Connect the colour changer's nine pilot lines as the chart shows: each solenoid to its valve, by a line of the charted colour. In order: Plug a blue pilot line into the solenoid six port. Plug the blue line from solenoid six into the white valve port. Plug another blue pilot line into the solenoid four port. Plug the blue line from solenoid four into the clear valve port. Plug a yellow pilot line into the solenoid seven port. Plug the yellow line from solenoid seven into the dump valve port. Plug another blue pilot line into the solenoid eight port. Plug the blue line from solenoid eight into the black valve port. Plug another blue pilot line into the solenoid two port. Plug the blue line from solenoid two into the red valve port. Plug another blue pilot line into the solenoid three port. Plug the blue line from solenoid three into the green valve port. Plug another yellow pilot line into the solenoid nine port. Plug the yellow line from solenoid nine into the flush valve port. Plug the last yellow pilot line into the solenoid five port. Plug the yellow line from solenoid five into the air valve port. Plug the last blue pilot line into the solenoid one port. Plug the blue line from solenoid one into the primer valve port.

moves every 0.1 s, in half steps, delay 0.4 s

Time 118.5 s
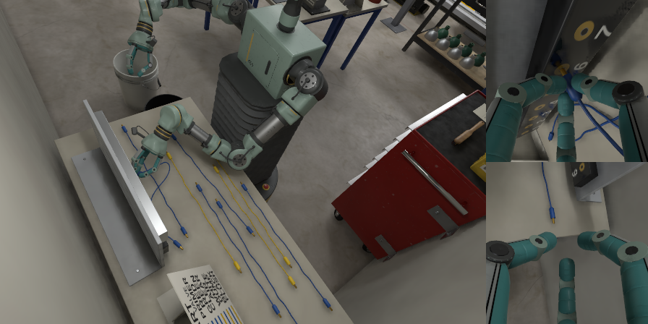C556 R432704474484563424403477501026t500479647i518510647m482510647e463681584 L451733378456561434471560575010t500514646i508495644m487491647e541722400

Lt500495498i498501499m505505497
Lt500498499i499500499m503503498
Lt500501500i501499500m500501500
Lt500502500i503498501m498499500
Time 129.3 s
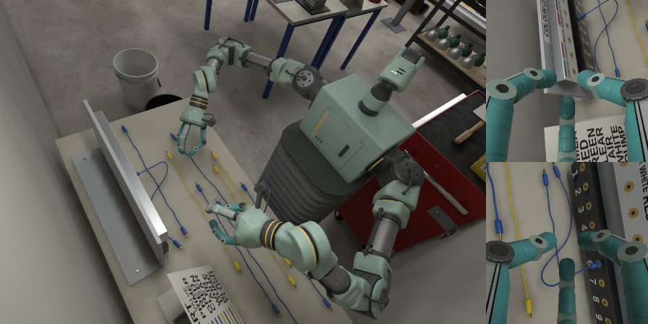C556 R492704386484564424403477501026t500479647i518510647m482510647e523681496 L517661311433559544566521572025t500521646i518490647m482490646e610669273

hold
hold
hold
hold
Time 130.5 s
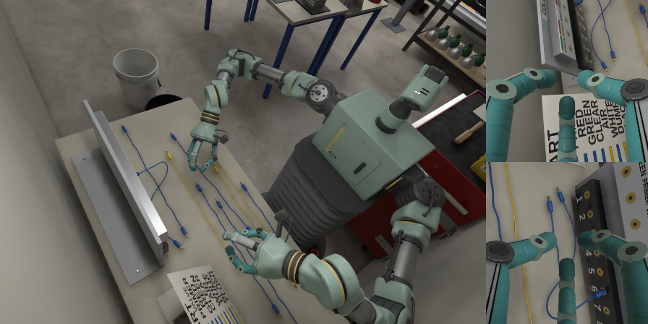C556 R501705372484564424403477501026t500479647i518510647m482510647e531682481 L526661299433559544566522572025t500521646i518490647m482490646e619669260

R482536405500458514500
R479542412500456514500
R472552421500456514500
R467560428498456514500
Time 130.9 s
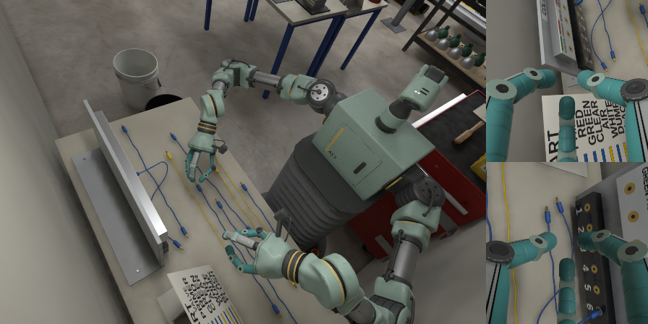C556 R501708360491563423404474490026t500479647i518510647m482510647e526690468 L525661299433559544566522572025t500521646i518490647m482490646e619669260

R464574434498460514500
R462584438498466512500
R466592452499478508500
R473592463
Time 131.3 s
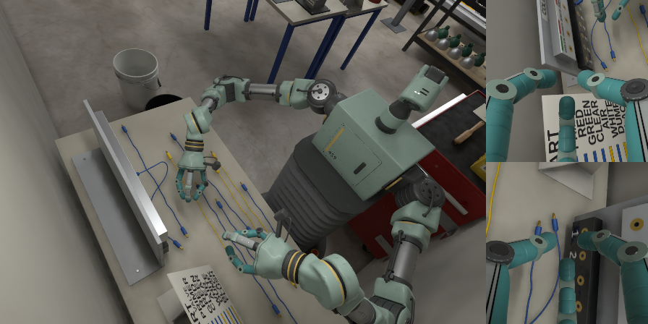C556 R498714347503563423410468470026t500479647i518510647m482510647e523695456 L526661299433559544566522572025t500521646i518490647m482490646e619669260

R485580478
R494562487
R499536494
hold
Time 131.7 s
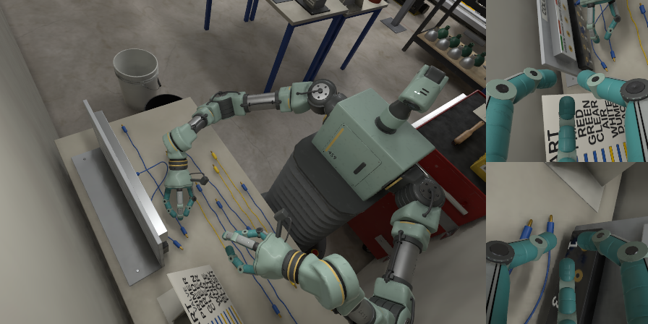C556 R491727337515563424420462454026t500479647i518511647m482510647e522701440 L526661299433559544566522572025t500521646i518490647m482490646e619669260

R502504500
hold
hold
hold
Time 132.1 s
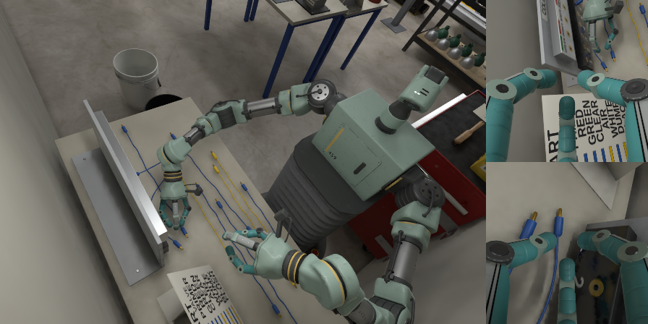C556 R489738334515563424421462452026t500479647i518511647m482510647e524706435 L526661299433559544566522572025t500521646i518490647m482490646e619669260

hold
hold
R502496502
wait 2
R502502486500498500500t500496500i503502500m497502500
R504508467
R508522451500494500500
R511534444500494502500
R512544450
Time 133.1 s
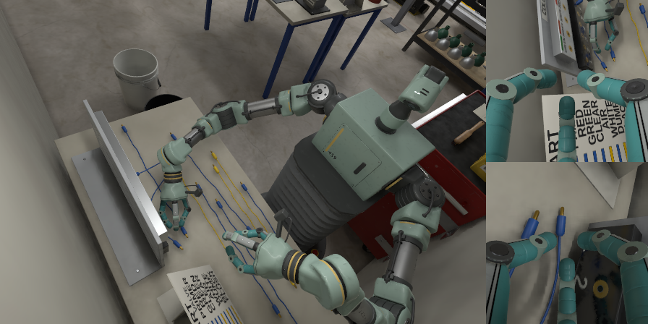C556 R489739334515563424421462452026t500479647i518511647m482510647e524706435 L526661299433559544566522572025t500521646i518490647m482490646e619669260

R511546458
R509540473
R508530483
R505518491
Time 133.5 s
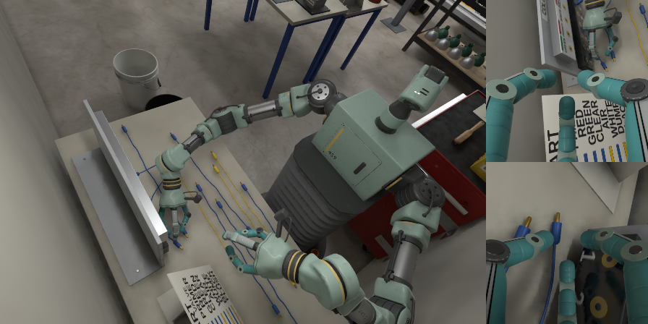C556 R490743327517563424422462450033t500475647i521512647m479512647e525708425 L526661299433559544566522572025t500521646i518490647m482490646e619669260

R506512497500500500500
Rt500497501
hold
Rt500494502
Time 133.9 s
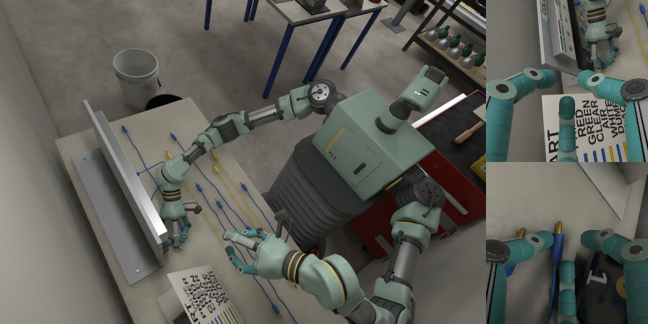C556 R491749322517563424423461450032t500477646i521512647m479512647e526710421 L526661299433559544566522572025t500521646i518490647m482490646e619669260

hold
Rt500493502
R506510501t500505502i492495500m508496500
R508512503t500499500i498498499m503499499
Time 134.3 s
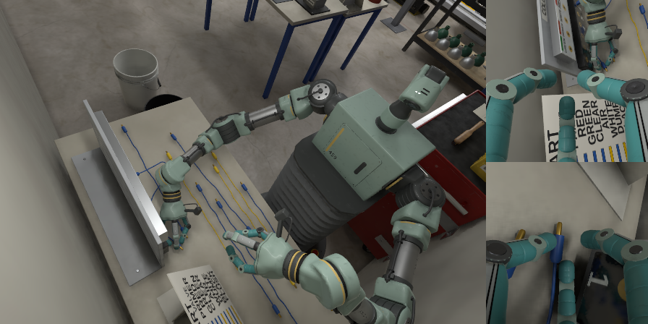C556 R491749322518563424422462450030t500479645i521512647m479512647e527710420 L526661299433559544566522572025t500521646i518490647m482490646e619669260

R510512503t500503499i493496497m507496497
Rt500503498i493496496m507496496
Rm507496497
Rm505497499
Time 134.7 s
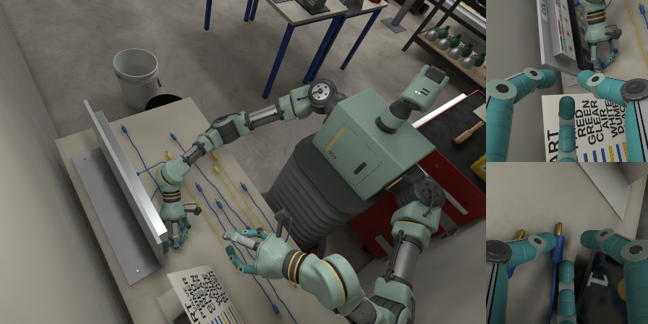C556 R491749322518563425422462450029t500479646i520512647m480511647e527709420 L526661299433559544566522572025t500521646i518490647m482490646e619669260

Ri498499500m503497499
hold
R504500503
R507488505t500500501m503496499
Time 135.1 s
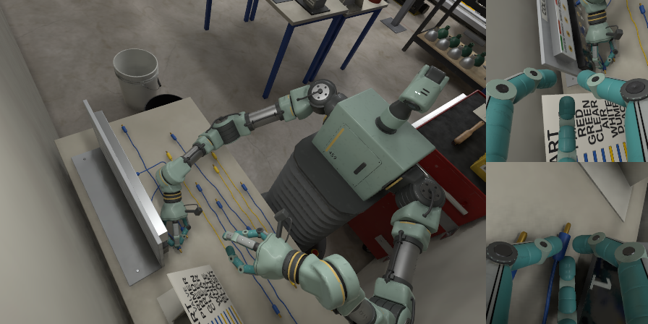C556 R492750322518563425422462450013t500486644i512507644m487508644e527710420 L526661299433559544566522572025t500521646i518490647m482490646e619669260

R509472507i499499500
R515454508t500502500
R517444510t500502499i500500501m501498500
R520446512i501501501m500499500
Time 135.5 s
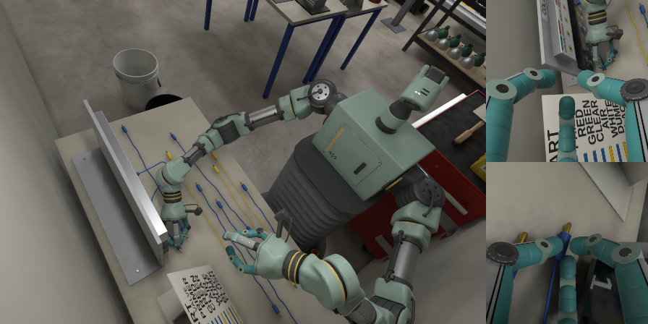C556 R492750322518563425422462450011t500487644i511506644m487508645e527710421 L526661299433559544566522572025t500521646i518490647m482490646e619669260

R517458510m500498500
Rm501498499
R506486503t500500501m502499499
Rt500500501
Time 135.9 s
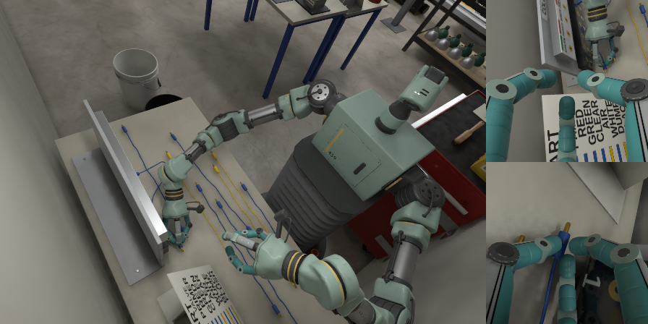C556 R493745323517563424423461450011t500485645i510505644m488507645e526709424 L526661298433559544566521572025t500521646i518490647m482490646e619669260

Rt500497502i503502502m499502501
R502496502t500501500i498499500m503499500
Rt500501501i500500502m500500502
Rt500502499i498499499m501499499
